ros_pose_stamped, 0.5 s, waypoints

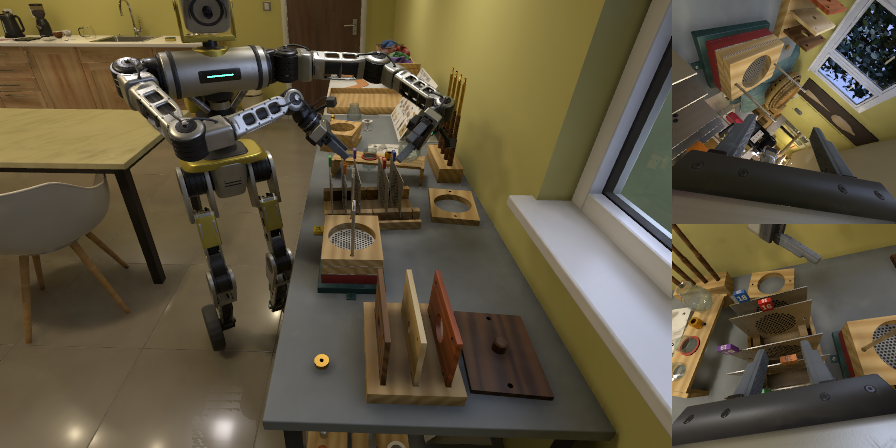R 336 276 230, 29 64 -71, 91 -42 0, 46. L 493 380 275, 34 -89 -30, 52 -9 85, 75. Base. Camera 1241 -235 653, -74 40 -55, 47 88 0
right_pose: {position: {x: 0.3364, y: 0.2762, z: 0.2299}, orientation: {x: -0.778, y: -0.500, z: -0.321, w: 0.207}}
right_gripper: {position: 0.0463}
left_pose: {position: {x: 0.4932, y: 0.3801, z: 0.2746}, orientation: {x: 0.737, y: 0.330, z: -0.030, w: 0.590}}
left_gripper: {position: 0.0753}
base: {forward: 0.0000, left: 0.0000, turn_left: 0.000}

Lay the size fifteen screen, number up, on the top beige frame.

right_pose: {position: {x: 0.3373, y: 0.2744, z: 0.1804}, orientation: {x: -0.775, y: -0.495, z: -0.331, w: 0.211}}
left_pose: {position: {x: 0.4933, y: 0.3800, z: 0.2748}, orientation: {x: 0.737, y: 0.330, z: -0.030, w: 0.589}}
